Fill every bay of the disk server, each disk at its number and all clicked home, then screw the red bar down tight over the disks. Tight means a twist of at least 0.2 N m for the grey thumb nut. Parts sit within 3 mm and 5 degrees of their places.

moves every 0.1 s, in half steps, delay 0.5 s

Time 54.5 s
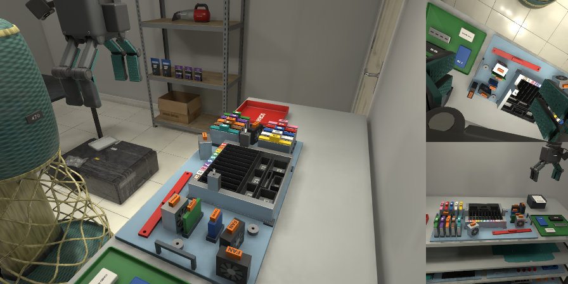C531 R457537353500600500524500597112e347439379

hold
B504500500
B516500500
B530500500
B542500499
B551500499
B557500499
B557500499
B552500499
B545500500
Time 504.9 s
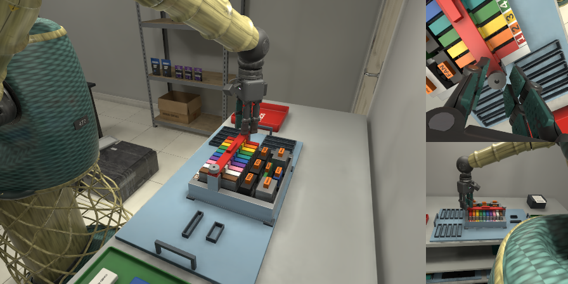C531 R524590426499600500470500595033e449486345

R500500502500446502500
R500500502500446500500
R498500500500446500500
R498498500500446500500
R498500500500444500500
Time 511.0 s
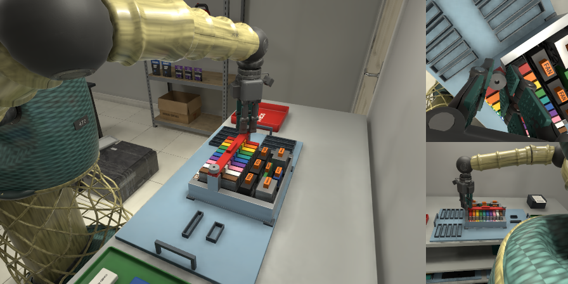C531 R524590425500600499517499402021e456509330

R498500500498576500500
R500500500498576500500
R500500502498578500500
R500500502498578500500
R500500502498578500500
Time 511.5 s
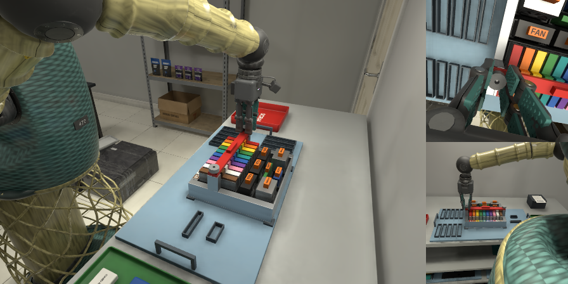C531 R524590425499600499446499416021e454499335

R500500502498576500500
R499500502496576501500
R499500502496576501500
R499500502498576499500
R498500500498578499500
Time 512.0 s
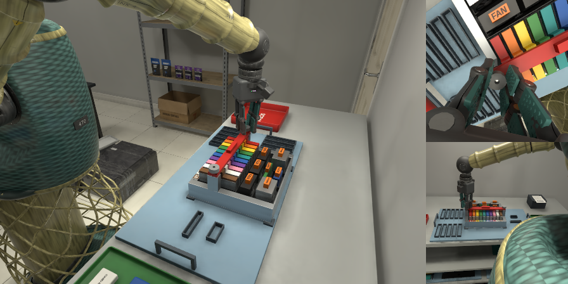C531 R524590425499600500403499475021e450489343

R500500500498578500500
R500500500498578500500
R500498502498576499500
R499498502498576499500
R499498502498578500500
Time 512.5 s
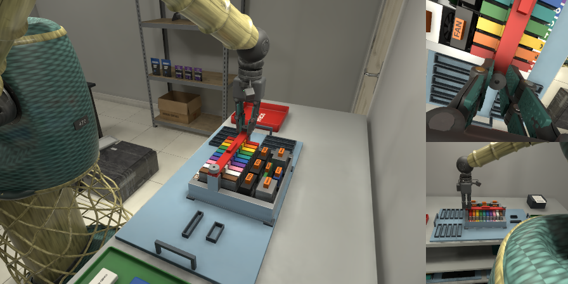C531 R524590425498600500415499553021e445476356

R500498500498578500500
R500498500498564499500
R500498500498534499500
R500498500498510500500
hold
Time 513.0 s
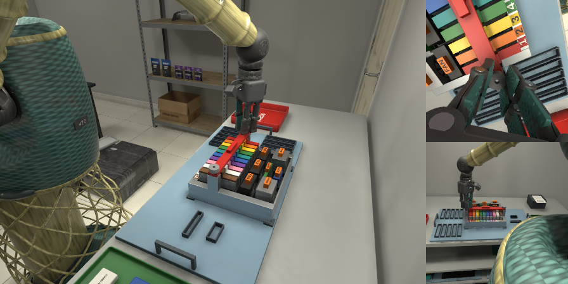C531 R524590425499600501473499596021e440467370

hold
R500500500500500500515
R500500500500500500512
hold
hold
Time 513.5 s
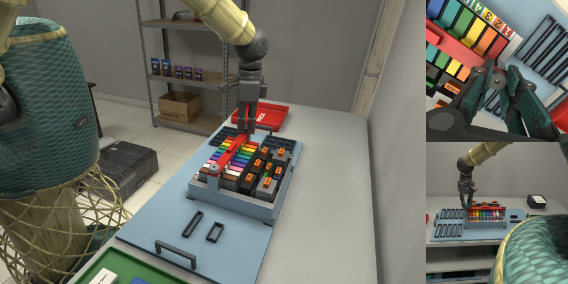C531 R524590426499600500510500600021e438464377

hold
hold
hold
hold
hold
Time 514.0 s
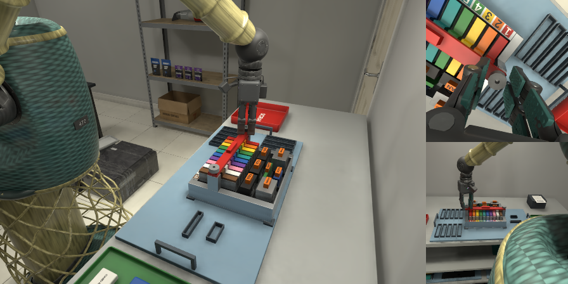C531 R524590425499600500510500600033e438464377

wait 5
R498500500500490500500
R498500500500466500500
R500500500500448500500
R502500500500440500500
R500500502500438502500
R500500500500440502500
R500500500502442500500
R500500500502440500500
R500500500500440502500
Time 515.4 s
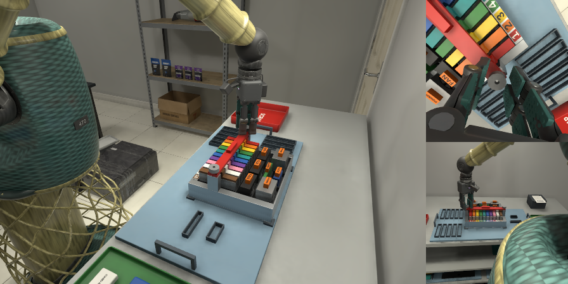C531 R524590425499600500481500598033e439466373

R500500502500440502500
R500500502500440500500
R498500500500440500500
R498500500500440500500
R500500500500440500500
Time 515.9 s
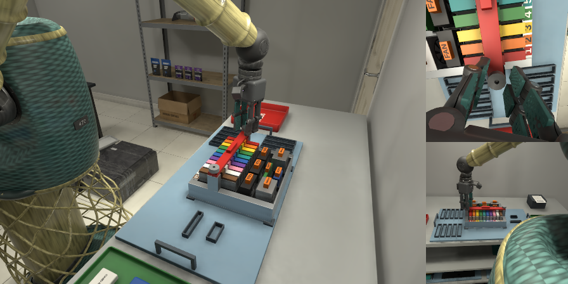C531 R524590426498600500430499572033e443472362

R502500500500440502500
R500500500502440501500
R500502500502440500500
R500500500500440500500
R498500500500440500500
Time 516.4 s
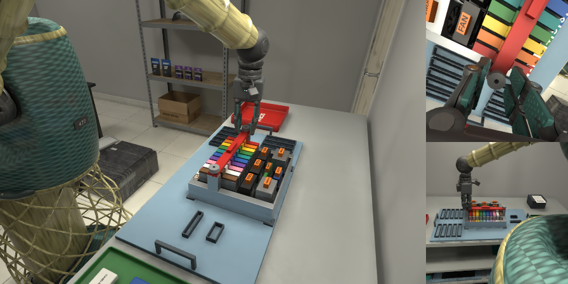C531 R524590426498600499402498521033e446478354

R500498502500440500500
R500500500500440502500
R498500500500440502500
R500500500500440500500
R500500500500440500500
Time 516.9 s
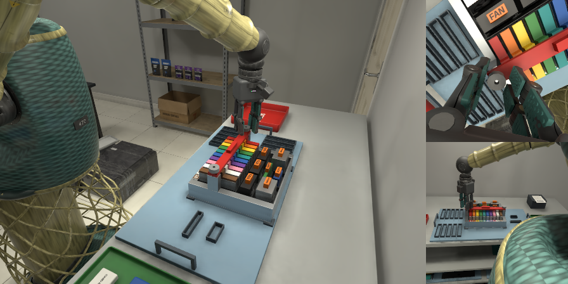C531 R524591425498600498407498464033e449484347

R500500500500442500500
R500500502500440502500
R498500500500440502500
R499500502502450500500
R500500500502474500500
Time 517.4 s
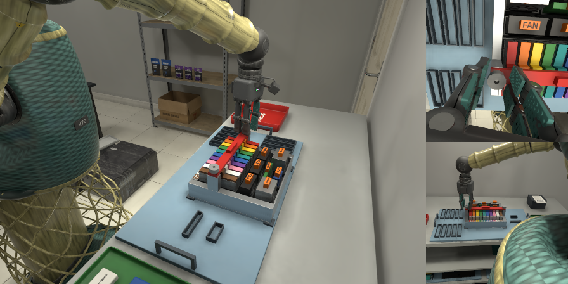C531 R524590425499600498442497419033e451490342

R500500500500492500500
hold
hold
hold
hold
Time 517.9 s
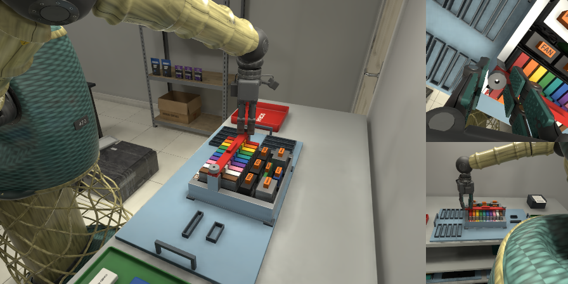C531 R524590426500600498489498401033e453496337

hold
R500500502500500500467
hold
hold
hold
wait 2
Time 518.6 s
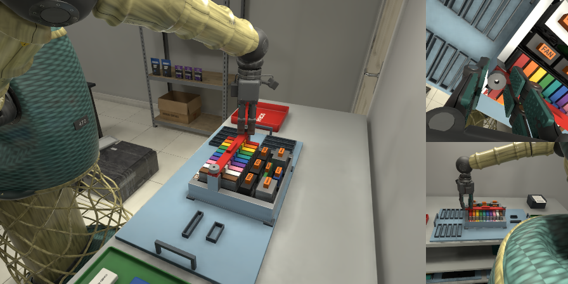C531 R524590425500600498490498400033e453496337

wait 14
R498498500500512500500
R498500500500544500500
R500500500498570500500
R498498500500480500500
hold
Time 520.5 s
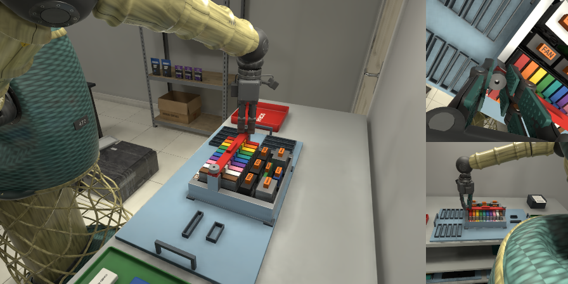C531 R524591426500600498490498400021e453496337

hold
hold
hold
R499500502500500500514
R499500502500500500512
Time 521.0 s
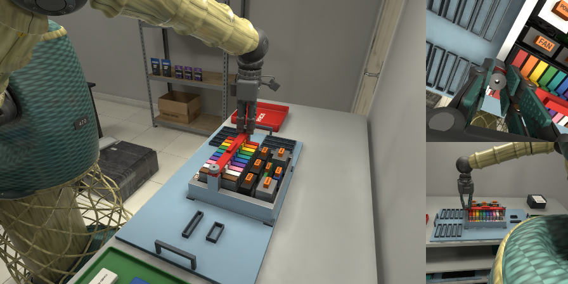C531 R524591426500600499482499402022e452493339

hold
hold
hold
hold
R500498500
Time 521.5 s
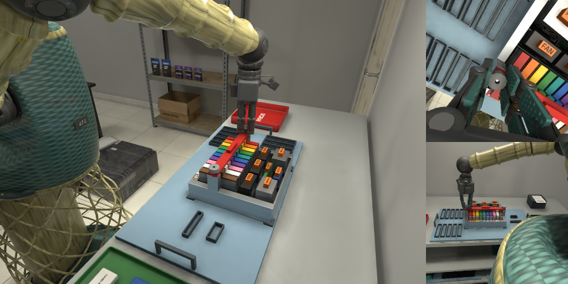C531 R524591426500600499484499401029e452495338

hold
hold
R500500500
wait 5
R500500500500498500500
hold
R500500500500498500500
hold
hold
hold
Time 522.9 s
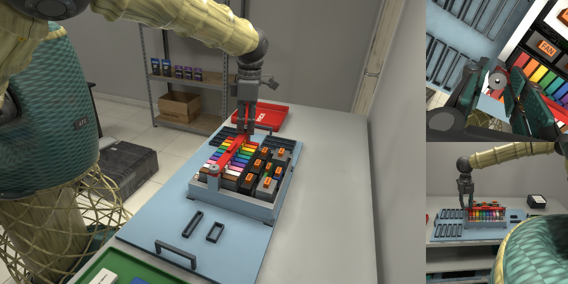C531 R524590426499600499485499401033e452495338

hold
hold
R502500500
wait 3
R498498500500500500467
hold
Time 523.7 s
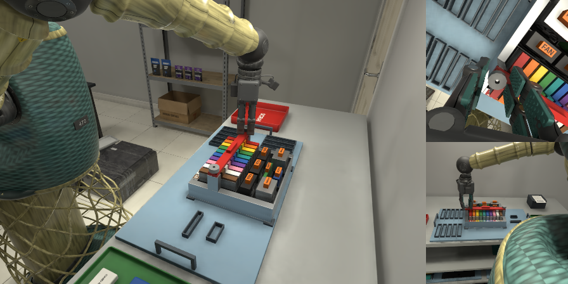C531 R524590426499600499486499401033e452495338

hold
R500500500
hold
hold
hold
hold
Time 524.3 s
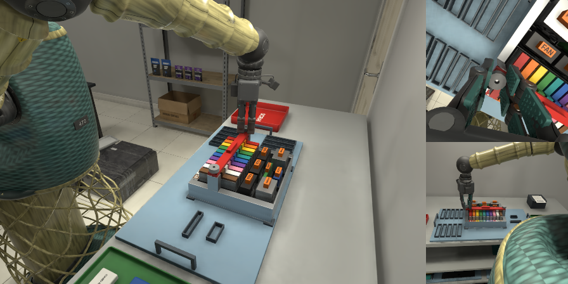C531 R524590425499600499486499401021e452495338

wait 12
R500500500500504500500
R500500500500512500500
R500500500500520500500
R500500500500496500500
hold
hold
hold
hold
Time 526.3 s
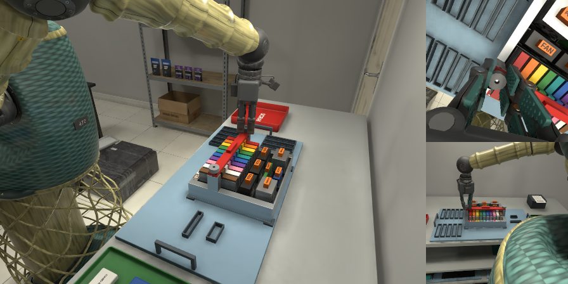C531 R524590425499600500481499402021e452494338

R500500500500498500514
R500500500500498500512
hold
hold
hold
hold
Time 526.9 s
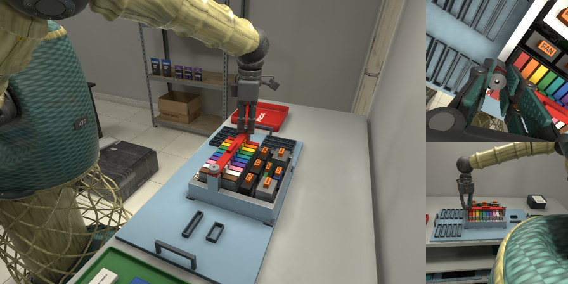C531 R524590425499600500484499401021e452494338

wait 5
R500482502
R500464502500500500540
R500448502500500500540
R500440500500500500540e485482498
R497428497500500500540e482478494
R494420491500500500540e475472492
